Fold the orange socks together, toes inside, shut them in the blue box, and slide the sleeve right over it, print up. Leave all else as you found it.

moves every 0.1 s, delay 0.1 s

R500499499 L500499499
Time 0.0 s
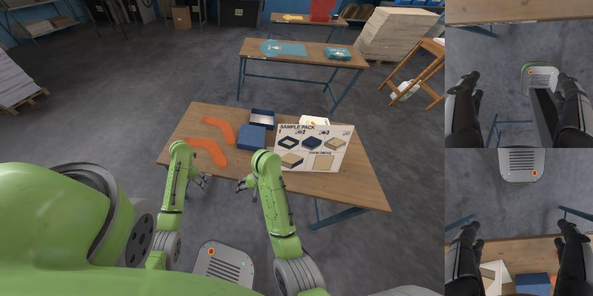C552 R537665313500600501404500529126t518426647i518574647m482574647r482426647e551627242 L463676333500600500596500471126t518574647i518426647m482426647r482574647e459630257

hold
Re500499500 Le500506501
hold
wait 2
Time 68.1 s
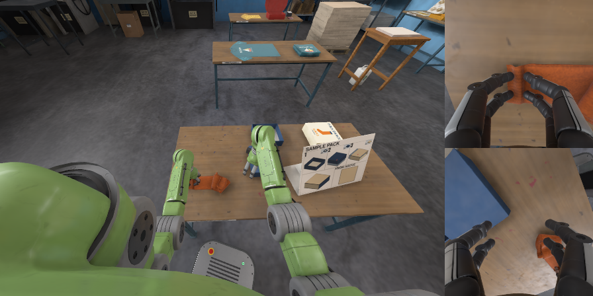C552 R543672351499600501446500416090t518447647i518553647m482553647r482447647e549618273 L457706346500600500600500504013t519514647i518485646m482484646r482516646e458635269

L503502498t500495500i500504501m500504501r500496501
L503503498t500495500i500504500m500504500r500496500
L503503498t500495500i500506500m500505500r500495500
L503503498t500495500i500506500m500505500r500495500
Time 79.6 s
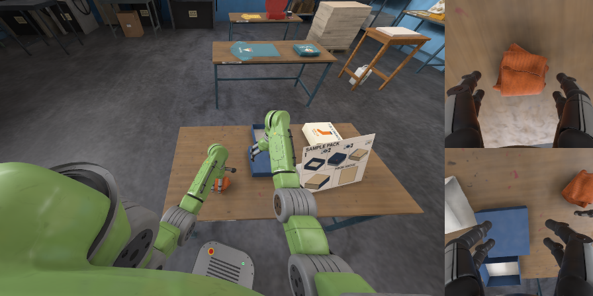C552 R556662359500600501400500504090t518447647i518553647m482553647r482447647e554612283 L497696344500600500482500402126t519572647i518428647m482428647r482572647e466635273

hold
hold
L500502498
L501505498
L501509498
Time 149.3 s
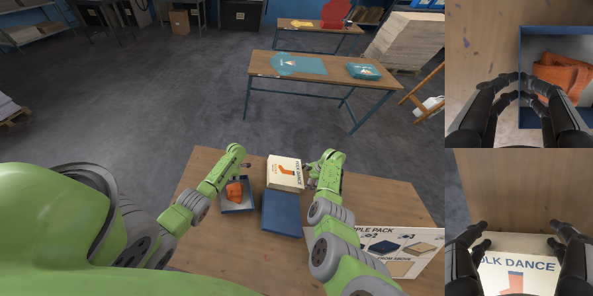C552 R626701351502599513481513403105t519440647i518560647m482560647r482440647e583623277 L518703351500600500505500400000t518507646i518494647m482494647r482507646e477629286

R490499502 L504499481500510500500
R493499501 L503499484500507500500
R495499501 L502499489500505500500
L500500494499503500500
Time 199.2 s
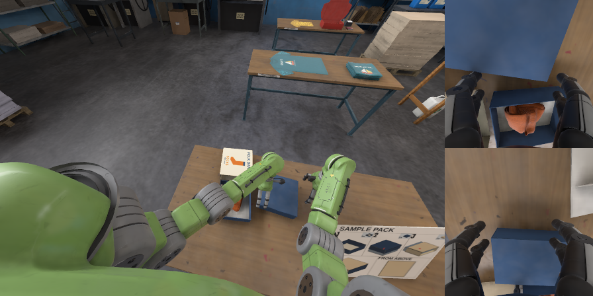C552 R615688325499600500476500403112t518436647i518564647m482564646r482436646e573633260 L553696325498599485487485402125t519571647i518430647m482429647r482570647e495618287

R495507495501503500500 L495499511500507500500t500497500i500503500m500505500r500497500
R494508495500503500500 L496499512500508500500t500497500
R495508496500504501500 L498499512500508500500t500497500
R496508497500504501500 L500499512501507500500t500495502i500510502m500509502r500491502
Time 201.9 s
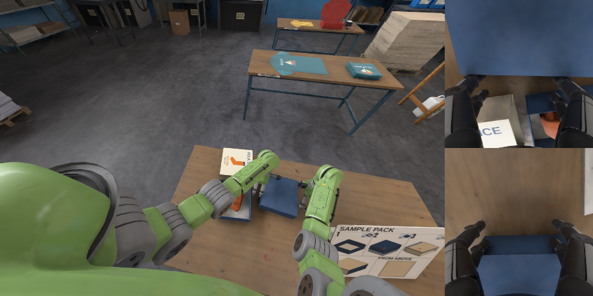C552 R611703322497600501469500405112t518436647i518564647m482564646r482436646e570637256 L555702340503600499469500405112t518564647i518436647m482437647r482564647e496621291

R493499501 L505499498
R493500501 L505499497
R493500501 Lt501500500
hold
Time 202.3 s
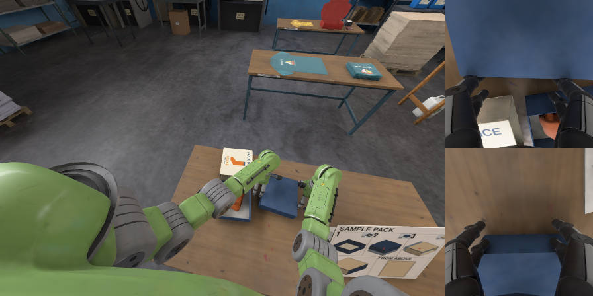C552 R611703323498600501468500405112t518436647i518564647m482565646r482436646e570637256 L555702340502600499469500405112t517564647i518436647m482437647r482564647e497621291

Rm500499501 Li500501500
hold
R494500501 Lt502500500
hold
Rm500498500
Rr500499500 Lt503501500
hold
hold
Rm500498501 Li500501500
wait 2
R494499500 L504498498
R494498500 L504497498t502500499
R494496501m500498500 L504494497
R494493501m500498500 L504491497
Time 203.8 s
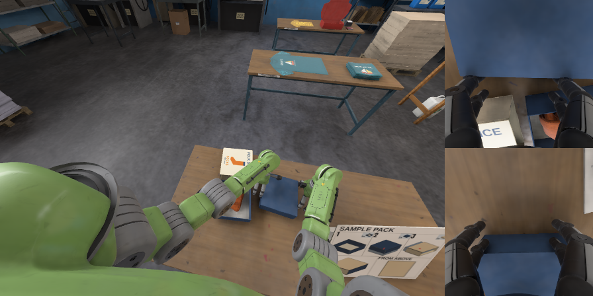C552 R611702323498600501468500405112t518436647i518564647m482564647r482436647e570637256 L555702340502600499469500405112t519564647i518436646m482437647r482564647e497621291

R494491501 L504489498
R493490500 L504489497t501501500
R494490501 L504488497
R494490501 L505488498
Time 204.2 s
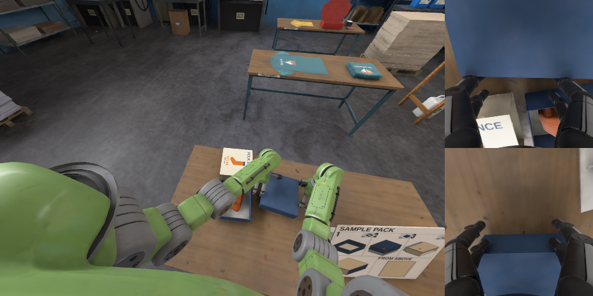C552 R610699323498600501469500405112t518436647i518564647m482564647r482436647e570637256 L555699340502600499469500405112t519564646i518436646m482437647r482564647e496620290

R494490501 L505488498
R494490501 L505488498i500502501
R494490501r500501500 L504488497
R493490500 L504488497
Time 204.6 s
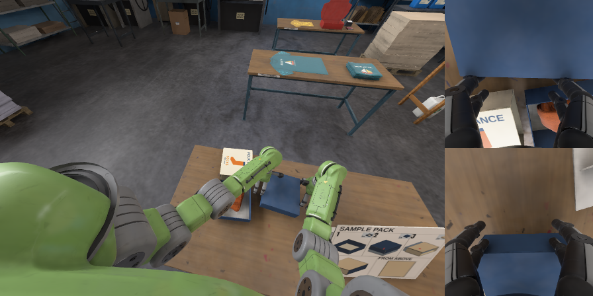C552 R611695323498600501469500405112t518436647i518564647m482564647r482436647e570636256 L555695340502600499469500405112t518564646i518436646m482437647r482564647e496619290

R493490500 L504489497
R493490500 L503488496500500499500t502501501
R493491500 L503488495
R492491499 L503489495
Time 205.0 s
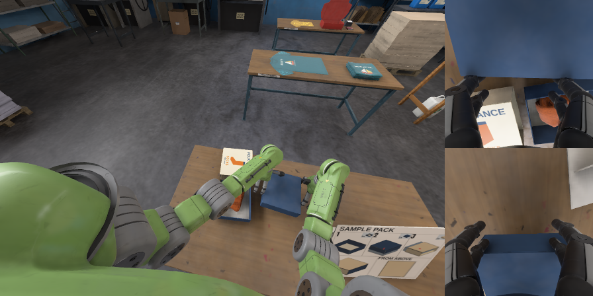C552 R610691322498600501469500405112t518436647i518564647m482564646r482436647e570635256 L555691340502600500469500405112t518564646i518436647m482437647r482564647e495618289

R491490498 L502489495i500501500
R491491498 L501489493500499499500
R491491500500499501500m500499501 L501489493t502500499
R491491499 L501489494
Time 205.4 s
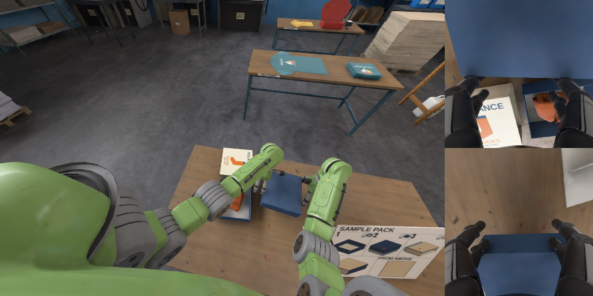C552 R609688321498600501469500405112t518436647i518564647m482564646r482436646e569635255 L554688338502600500470500405112t518565647i518437647m482437647r482564647e494618288

R490491498 L501489495
R490492497 L501490494t501500500i500501500
R491493498m500498500 L502491494i500500501
R492495499 L503493495i500499500
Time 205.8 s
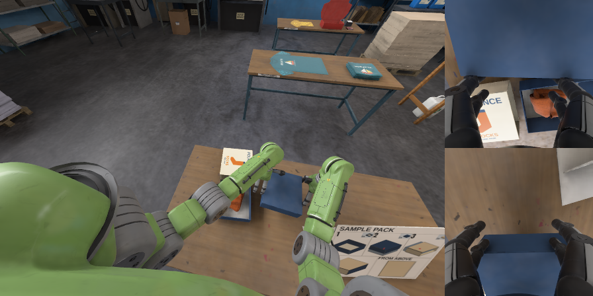C552 R608685320498600501470500405112t518436647i518564647m482564647r482436646e569634254 L553684337502600500470501405112t518564647i518437647m482437647r482564647e492617286

R493497500r500500501 L503495496499500499500t502500500
hold
Li500501500
Rr500501500 Lt502500499
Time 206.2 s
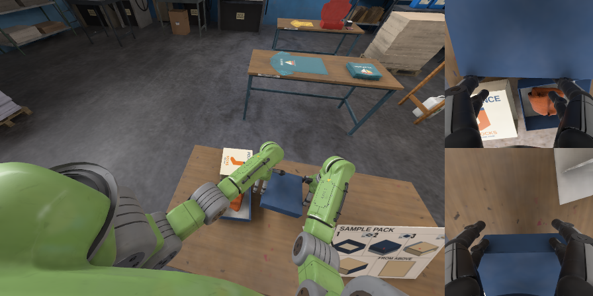C552 R608683320498600501470500405112t518436647i518564647m482564647r482436647e568634254 L552683336502600499470500405112t518564647i518436647m482437647r482564647e492617286

Rm500499500
R493498500
R492498500 L502497497
R490498501501499500500 L501497497t502500500
R489499501 L499497496500499499500
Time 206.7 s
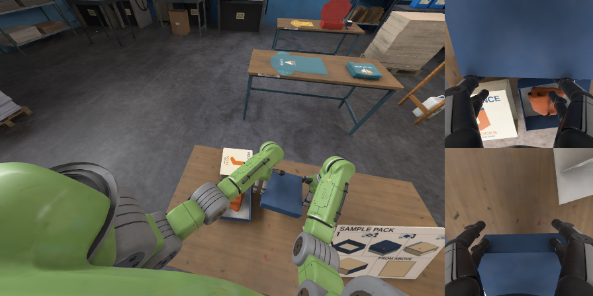C552 R607683320498600500470500405112t518436647i518564647m482564646r482436647e568634254 L552683336502600499470500405112t518564646i518436647m482437647r482564647e492617286

R488499500 L498497495
R487500500500499501500 L497498495
R486499500r500500499 L496498495500499499500t502500501
R486499499 L496497495
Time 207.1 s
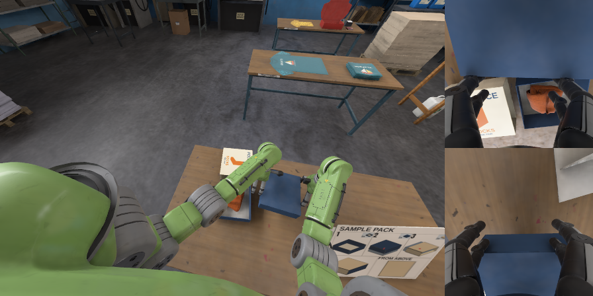C552 R605683320498600501471500404112t518436647i518564647m482564646r482436647e567634253 L549683335502600500471500404112t518564646i518436647m482437647r482564647e489618285

R486499499 L496497495
R486500500500499501500 L496498495499499498500
R486500500 L496499495
R486499499 L496498495500499499500i500500499
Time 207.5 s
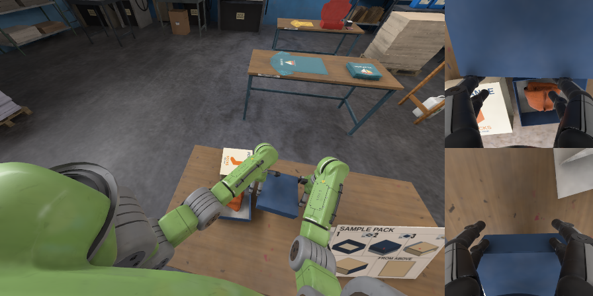C552 R602683319498600501472500404112t518436647i518564647m482564646r482436646e565635252 L546683334502600499472500404112t519564647i518436647m482437647r482564647e486619283

R486499499 L496497496
R486499500500499501500r500500501 L496497496
R486499500 L496497495500499499500t502501499i500501500
R486499499r500501501 L496498495
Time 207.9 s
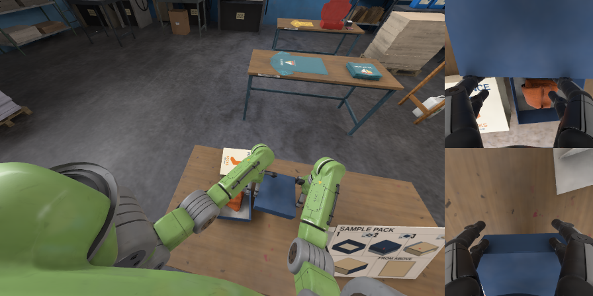C552 R598683319498600501473500404112t518436647i518564647m482564647r482436646e564635250 L542683333502600499473500404112t519564647i518436646m482437647r482564647e484620281

R486499499 L497498496
R487499500500499501500 L496497495500499499500
R487500500 L496497495i500500501
R486500499 L496498496
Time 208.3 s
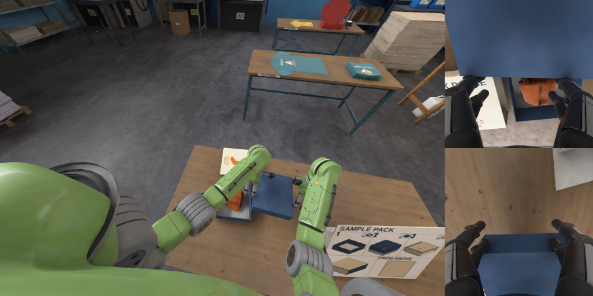C552 R595683318498600501474500403112t518436647i518564647m482564647r482436647e563636249 L539683332502600499474500403112t519564646i518436646m482437647r482564647e481620279

R486498499500500500500 L496498496500499499500
R486498499 L496497495t501500500
R487500499500499501500 L496498495
R487500499 L497498495500499499500
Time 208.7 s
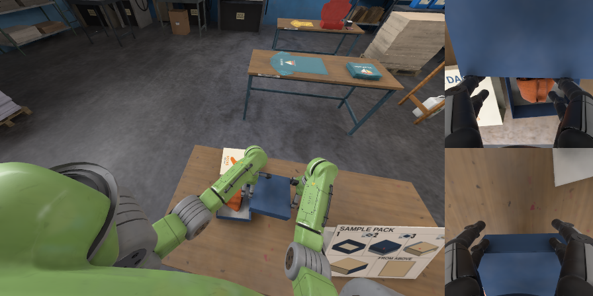C552 R592683318499600501475500403112t518436647i518564647m482564646r482436647e561636248 L535683331502600500476500403112t519564646i518436647m482437647r482564647e478621277

R487499499 L497498496
R487499499m500499501 L497497497i500501500
R486499500500499501500 L496497495500499499500t502501500
R486499499 L496498495
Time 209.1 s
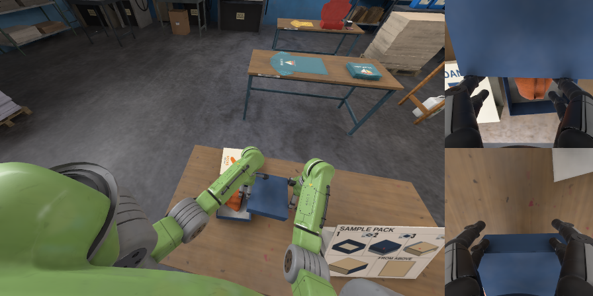C552 R589683317498600501476500403112t518436647i518564647m482564647r482436647e560636246 L532683330502600500476500403112t518564646i518436647m482437647r482564647e476621275

R486499499r500500499 L496498496
R487499499 L497497496
R487499500500499501500 L496498495499499499500
R487499499 L496499495t502500500
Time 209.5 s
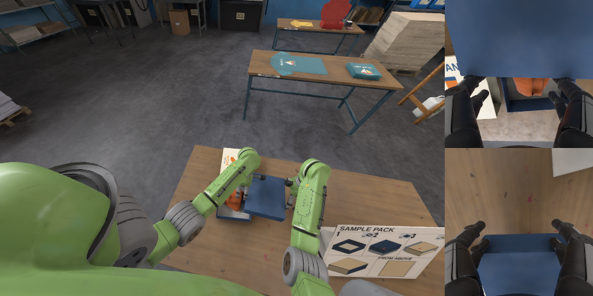C552 R585683317498600500477500403112t518436647i518564647m482564647r482436646e559637245 L529683329502600500477500403112t518564647i518436647m482437647r482564647e474622273

R487500499m500498500 L496498495500499499500
R487500500501499501500 L497497496
R487499499 L497498496
R487498499 L497498497
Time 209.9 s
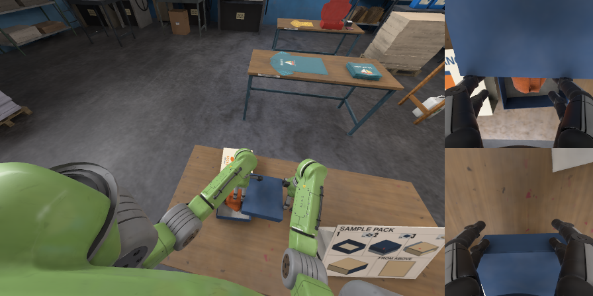C552 R582683317498600500479500402112t518436647i518564647m482564647r482436646e558637244 L525683328502600500479500402112t518564647i518436647m482437647r482564647e471622271

R489499499m500499500r500500501 L498498496500499499500
R491499499 L500498496
R492499499 L502498497
R494498500500500500500 Lt502501500
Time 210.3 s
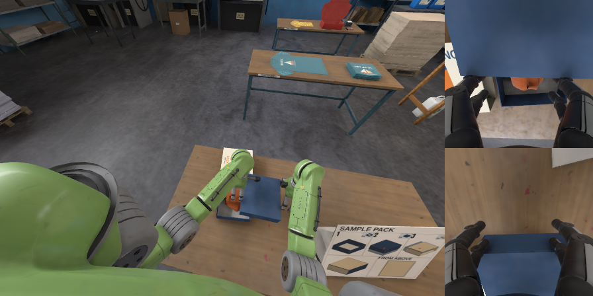C552 R580683316498600501479500402112t518436647i518564647m482564647r482436647e558637243 L523683327502600500480500402112t518564647i518436647m482437647r482564647e469622269

hold
R495499501
hold
R494499500 L504498499
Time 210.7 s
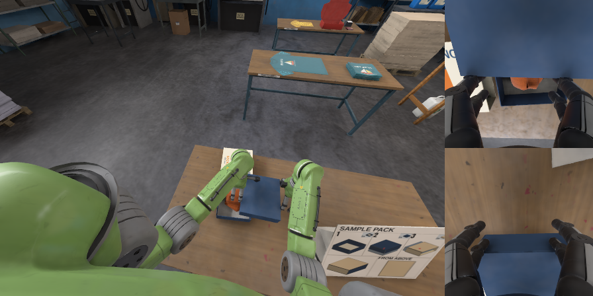C552 R579683316499600501480500402112t518436647i518564647m482564647r482436647e557637243 L522683327502600500480500402112t518564647i518436647m482437647r482564647e469622269

R493499500 L503498499
R491500500500500501500 L501498498
R490500500 L500498498
R488500500 L499498499
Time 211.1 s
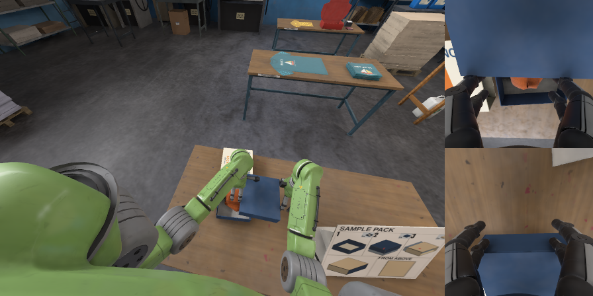C552 R578683316499600501480500402112t518436647i518564647m482564647r482436647e557637243 L522683327502600500480500402112t518564647i518436647m482437647r482564647e469622269

R487500501r500500499 L497498498500499499500t502500499
R487500502500499501500 L496498498
R487499502 L497498499
R487499501 L497499499
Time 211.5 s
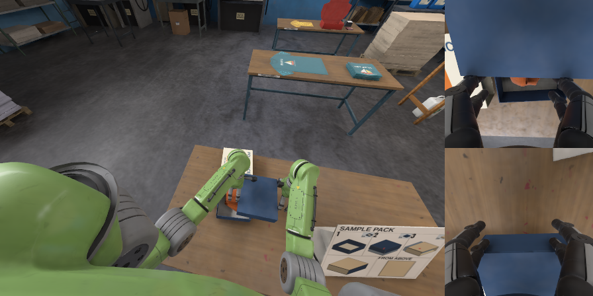C552 R576684317498600501481500402112t518436647i518564647m482564646r482436646e557638243 L519683327502600500481500402112t518564646i518436647m482437647r482564647e467622268

R487499500 L497499498500499499500
R487500501500499501500 L497498498
R487500502 L497498499
R487500501 L497498498500499499500
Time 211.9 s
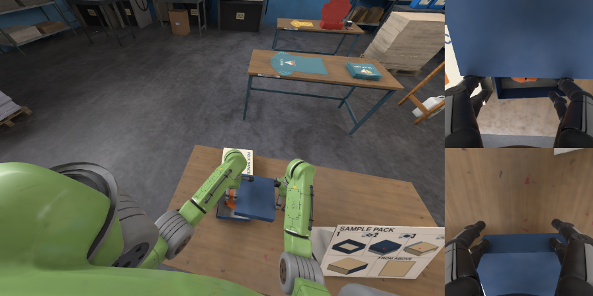C552 R572684317498600500481500402112t518436647i518564647m482564646r482436646e556638243 L515684327502600500482500402112t519564646i518436647m482437647r482564647e466623266

R487500501501499501500r500499501 L497498498t501501501
R487499501 L497499499
R487499501 L496499498500499499500
R487500500 L496498498
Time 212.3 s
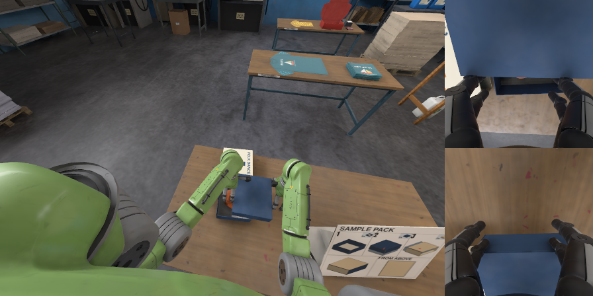C552 R570684318498600501483500402112t518436647i518564647m482564647r482436647e556638243 L512684327502600500483500402112t518564647i518436647m482437647r482564647e464623265

R487500500 L497498499
R487500502500499501500 L497499499500500499500i500500499
R488500502 L496499498500499499500
R487499501r500500499 L497499498t502500499
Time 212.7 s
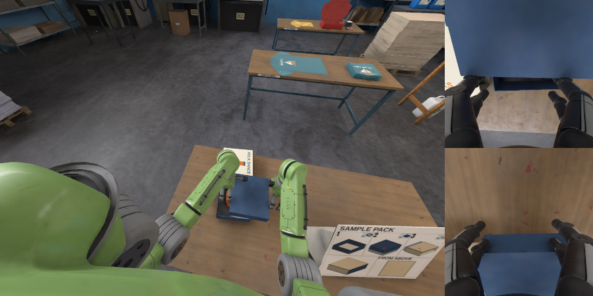C552 R566684318498600501483501401112t518436647i518564647m482564647r482436647e555638243 L509684327502600500484500401112t518564647i518436647m482437647r482564647e463623264

R487499500 L497499499
R487500500m500500501 L497499499i500500501
R487500501500499501500 L496499498500499499500
R487499501 L496499498
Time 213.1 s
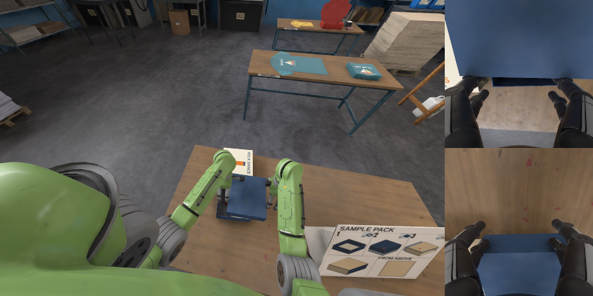C552 R563685319498600501484501401112t518436647i518564647m482564647r482436646e555638243 L506684327502600500485500401112t518564647i518436646m482437647r482564647e462623262

R488499500m500499500 L497499499t503501500
R488500500 L497499499
R487500501500499501500 L496499498500499499500
R487499501 L496499498i500501501
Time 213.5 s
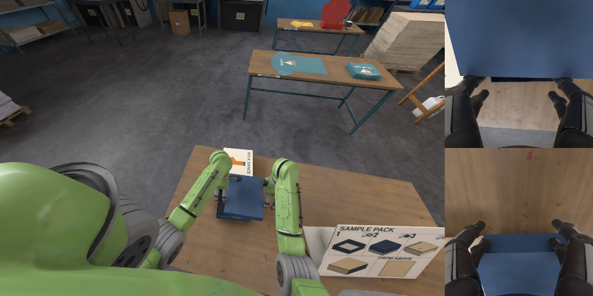C552 R559685319498600501485500401112t518436647i518564647m482564647r482436646e554638243 L502684327502600500485500401112t519564647i518436647m482437647r482564647e461623260

R488499500 L497499499
R488500500m500500499 L497499499500499499500t502501500i500501500
R487499502500499500500 L497499499
R487498502 L496499499
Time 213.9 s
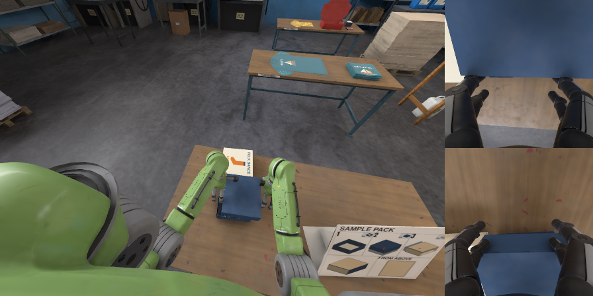C552 R556685319498600500486500401112t518436647i518564647m482564647r482436646e554639243 L499685326503600500486500401112t519564647i518436647m482437647r482564647e459623259

R487498500r500499500 L496499499500499499500
R488499500501500501500 L497499499t501501499
R488500500 L497499499
R487500501500499501500m500500501 L497498499500499500500
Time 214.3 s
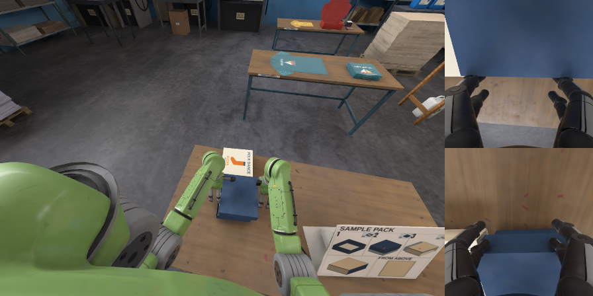C552 R553685320499600501487500401112t518436647i518564647m482564646r482436646e553639244 L495685326503600500487500401112t519564647i518436647m482437647r482564647e459623257

R487499501r500499500 L497498499
R488499501m500499501 L497499498500499499500
R489499500 L498500498
R490499499r500499500 L499499499
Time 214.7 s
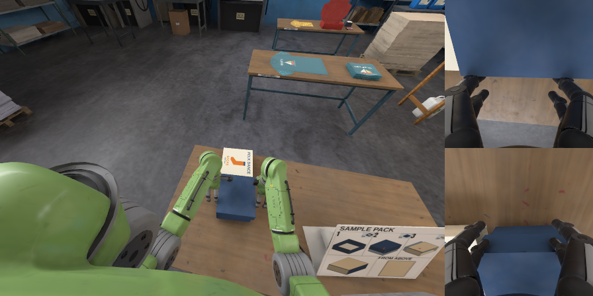C552 R549686321498600500488500401112t518436647i518564647m482564647r482436647e552639244 L492685326502600500489500401112t518564646i518436647m482437647r482564647e458623256

R491499499 L500499499
R493499500500500501500r500499500 Lt502500501
hold
hold
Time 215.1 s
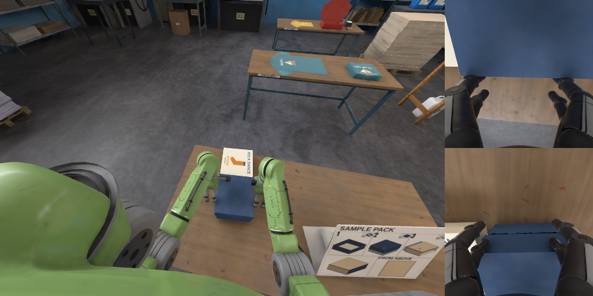C552 R548686321498600500489500401112t518436647i518564647m482564647r482436647e552639245 L490685326502600500489500401112t518564646i518436647m482437647r482564647e458623255

hold
R495499500
R495499499
R496499499
R496500499 L505499499t501500499
R496501500500500501500 L505500499
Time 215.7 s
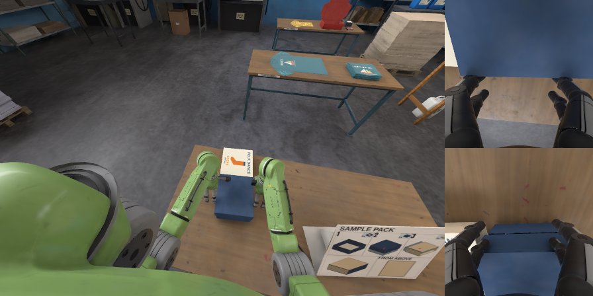C552 R548686321498600500489500401112t518436647i518564647m482564647r482436647e552639245 L490685326502600499489500401112t518564647i518436647m482437647r482564647e458623255

R496501500 L505500498500499500500
Rm500500499 L505500498
R496500500501499501500 L506500498t502501500
R496500500
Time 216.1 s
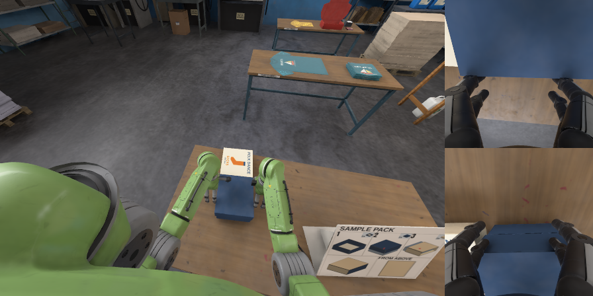C552 R548687321498600500489500401112t518436647i518564647m482564647r482436647e552639245 L490686326501600499490500401112t518564646i518436647m482437647r482564647e458623256

R496500500500500501500 L505499499
Rr500500499
L505499499
hold
